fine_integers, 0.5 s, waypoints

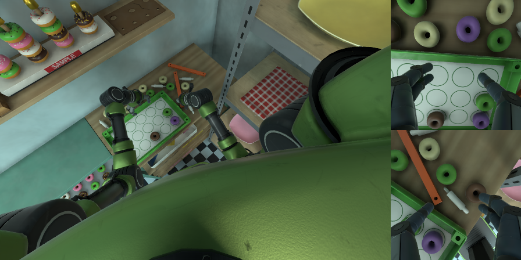R 495 -153 68, 31 -19 -93, -53 -85 0, 85, tips 0 -52 145, 12 51 146, -12 51 147. L 579 109 65, 13 1 -99, 32 -95 3, 85, tips 0 51 146, 12 -51 147, -12 -50 147. Base. Camera 82 -20 848, 31 -12 -94, -37 -93 0
49527,-15278,6777,28811,-8193,5387,8516,0,-5164,14534,1151,5059,14638,-1152,5065,14676,57856,10908,6499,30797,5172,2097,8467,0,5135,14551,1151,-5056,14651,-1152,-5029,14676,0,0,0

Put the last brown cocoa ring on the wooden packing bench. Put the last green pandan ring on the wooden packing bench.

51596,-1658,6643,30405,-2692,5688,8591,0,-5150,14519,1151,5120,14614,-1151,5179,14657,39948,9641,6720,30460,-2779,5611,8598,0,5162,14545,1151,-5021,14642,-1151,-5079,14673,7,-17,-4
